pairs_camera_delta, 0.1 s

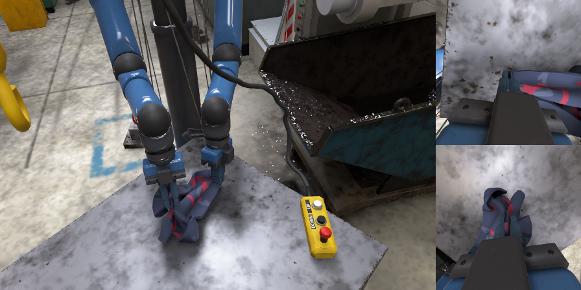R -117 142 851, 12 89 44, -97 19 -12, 12. L 1 97 982, 3 83 56, -50 50 -71, 4. Camera 1623, -6 -74 -67

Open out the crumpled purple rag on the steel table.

R: position x=-20 y=-32 z=-2 rotation rx=+0.8 ry=+2.5 rz=+1.7 grip=-6 | L: position x=-20 y=-34 z=+3 rotation rx=-1.3 ry=-3.1 rz=-2.4 grip=-3
